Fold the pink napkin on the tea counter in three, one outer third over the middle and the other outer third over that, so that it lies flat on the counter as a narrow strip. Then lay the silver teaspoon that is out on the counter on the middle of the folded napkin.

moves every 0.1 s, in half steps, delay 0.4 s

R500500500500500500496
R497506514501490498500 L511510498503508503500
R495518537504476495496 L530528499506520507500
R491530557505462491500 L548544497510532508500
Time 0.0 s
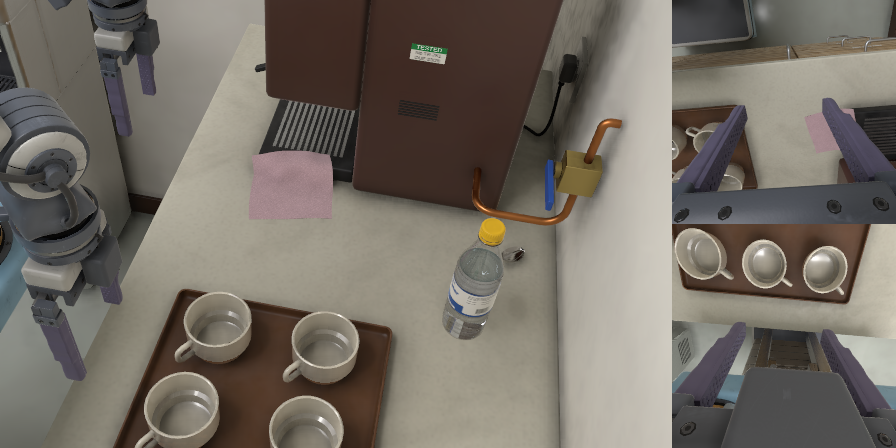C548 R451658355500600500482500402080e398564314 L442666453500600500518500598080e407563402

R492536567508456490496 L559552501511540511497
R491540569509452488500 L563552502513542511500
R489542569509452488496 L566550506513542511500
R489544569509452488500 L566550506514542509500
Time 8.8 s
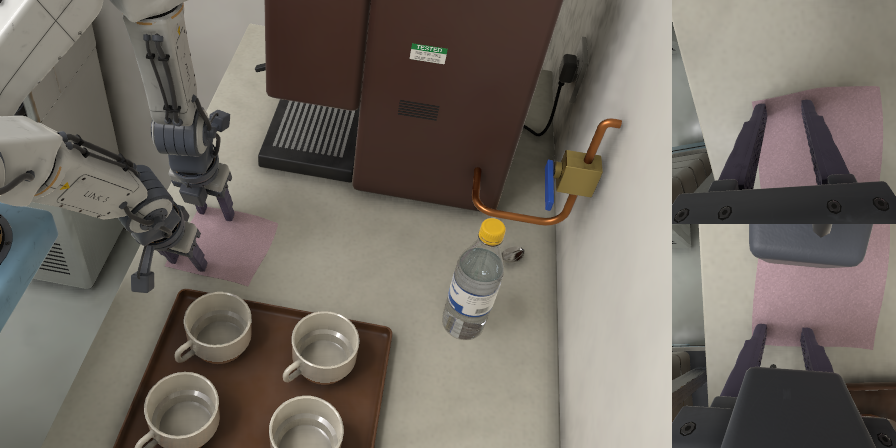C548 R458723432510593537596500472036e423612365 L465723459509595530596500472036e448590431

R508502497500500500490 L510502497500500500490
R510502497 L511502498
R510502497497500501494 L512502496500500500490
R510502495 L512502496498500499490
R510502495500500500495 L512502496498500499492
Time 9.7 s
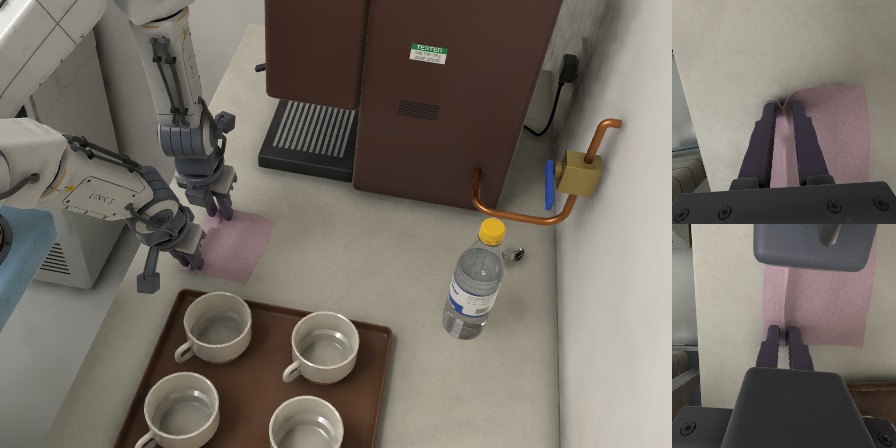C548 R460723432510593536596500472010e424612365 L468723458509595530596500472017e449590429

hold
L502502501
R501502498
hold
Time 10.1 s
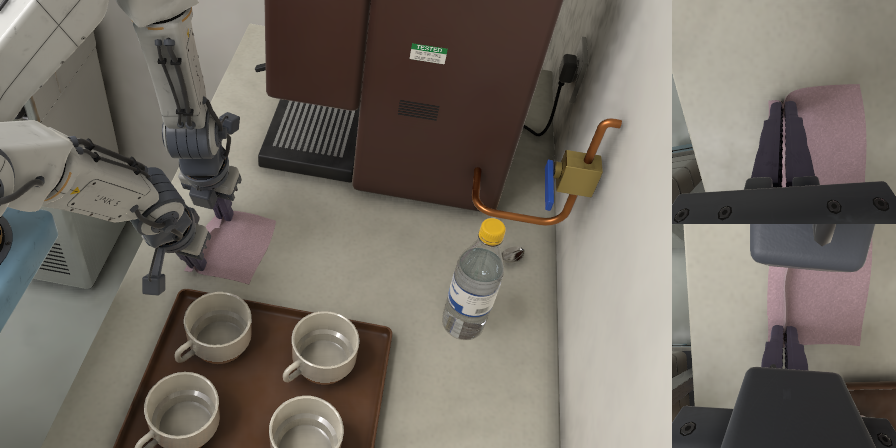C548 R461723431510593536596500472002e425613364 L469723458509595530596500473002e450591429

R501500498
L502500501
hold
hold
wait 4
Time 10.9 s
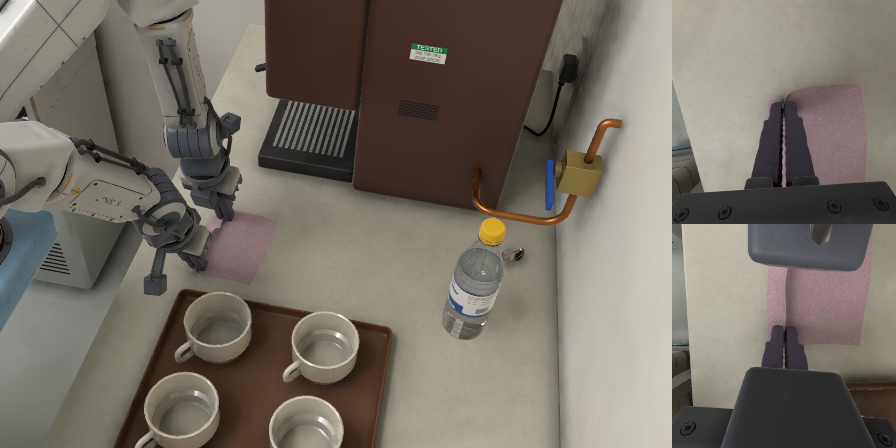C548 R462723431510593536596500472002e425613364 L469723457509595530596500472002e450591429

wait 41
R498496499 L499498502
R497490497 L499490502
R496480499 L499480504
R493466497 L494466504
R489458500 L492458505
R489464500 L492464505
hold
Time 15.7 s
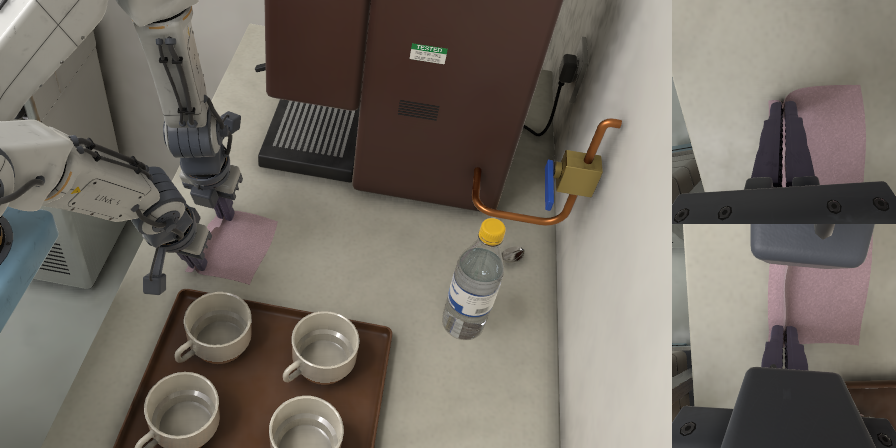C548 R462722431510593536596500472002e425612364 L469722458509595530596500473002e450590429

hold
R501498498
hold
hold
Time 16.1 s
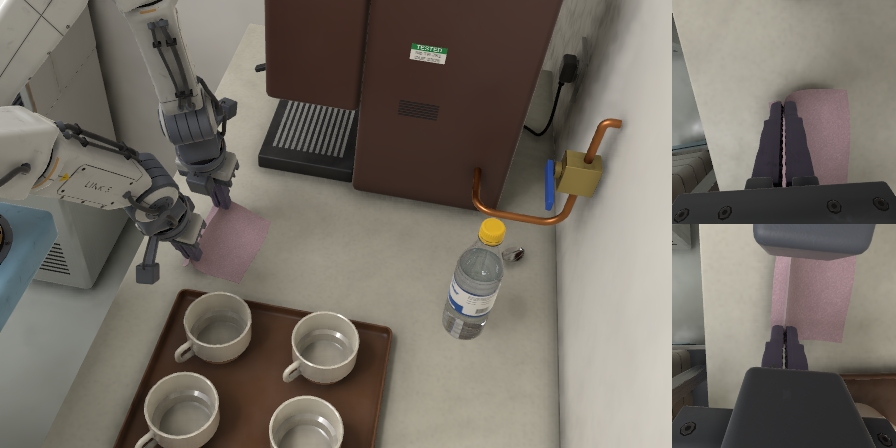C548 R460716431510593536596500472002e424608363 L468716458509595530596499473002e446585427

R486476503 L487476506
R470452506 L472454511
R453432512 L454432515
R444428513 L444428517
R439434515 L440432518
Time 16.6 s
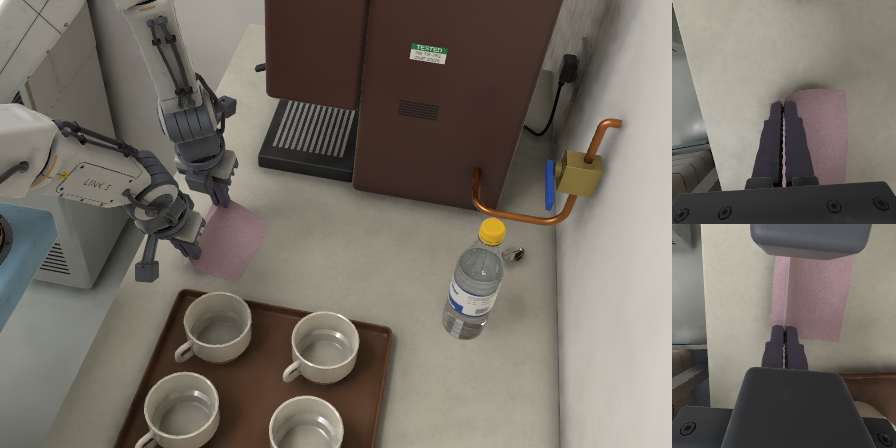C548 R460716431510593536596500472002e423607363 L468716458509595529596500473002e445585426

R441442514 L442442519
R460462510 L461460513
R484482503 L485482507501500503500
R517506494500500506500 L518504496502500507500
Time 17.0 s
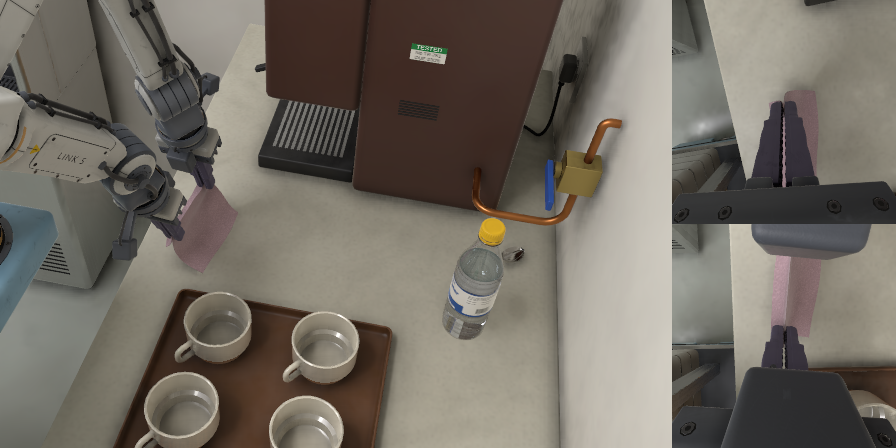C548 R453706433510593536596500472002e418601361 L461706461509595530596499473002e436578424

R544522485502500511500 L545522489504500512500
R565536480505500515500 L567534482505500515500
R575542477504500517500 L576542480504500517500
R579548476505500515500 L579546478505500515500
